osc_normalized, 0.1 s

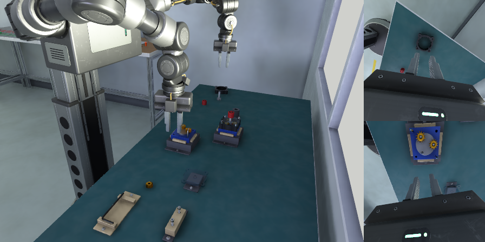R 477 -119 102, 0 0 -100, 95 31 0, 26. L 392 503 148, 0 0 -100, 91 42 0, 26. Base. Camera 864 -739 515, -44 77 -47, 86 50 1

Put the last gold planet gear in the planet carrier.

[0.021, -0.135, -0.032, 0.002, 0.003, -0.142, 0.53, 0.000, 0.000, 0.000, 0.000, 0.000, 0.000, 0.53, 0.000, 0.000, 0.000]
